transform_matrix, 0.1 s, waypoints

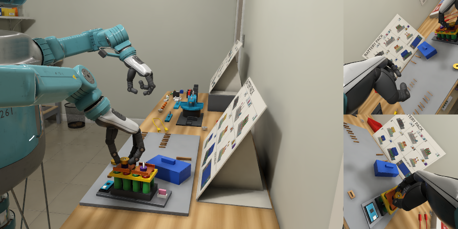R 478 -65 110, -1 -1 -100, 94 33 -1, 16, tips 15 30 124, 24 61 125, 6 62 125. L 436 266 198, -1 0 -100, -97 25 1, 12, tips 18 -28 107, 18 -66 108, 6 -44 74. Camera 700 -760 442, -14 95 -28, 99 15 2
right matrix: -0.327 0.945 -0.006 0.478 0.945 0.327 -0.006 -0.065 -0.004 -0.008 -1.000 0.110; gripper: 0.016; thumb: 0.015 0.030 0.124; index: 0.024 0.061 0.125; middle: 0.006 0.062 0.125
left matrix: -0.248 -0.969 -0.007 0.436 -0.969 0.248 0.005 0.266 -0.003 0.008 -1.000 0.198; gripper: 0.012; thumb: 0.018 -0.028 0.107; index: 0.018 -0.066 0.108; middle: 0.006 -0.044 0.074

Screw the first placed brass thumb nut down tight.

right matrix: 0.163 0.987 0.000 0.478 0.987 -0.163 -0.003 -0.065 -0.003 0.001 -1.000 0.110; gripper: 0.002; thumb: 0.017 0.045 0.121; index: 0.022 0.054 0.123; middle: 0.006 0.056 0.123
left matrix: -0.256 -0.967 -0.003 0.436 -0.967 0.256 0.003 0.266 -0.002 0.004 -1.000 0.198; index: 0.018 -0.065 0.108
